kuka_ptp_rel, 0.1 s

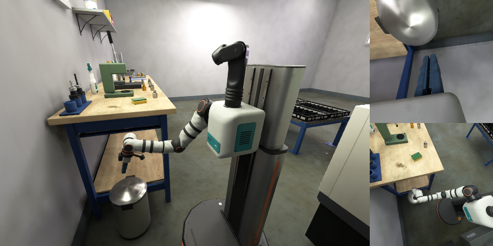R joints 28 13 75 13 -86 -12, 533 -304 586, 29 0 -96, -15 99 -4, 3. Torso joints 550. Camera 395 497 1202, -27 -88 -39, -96 29 0

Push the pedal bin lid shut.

PTP_REL {A1 -0.97, A2 -0.28, A3 4.33, A4 -0.07, A5 -3.76, A6 0.56}
GRIP(42.6)
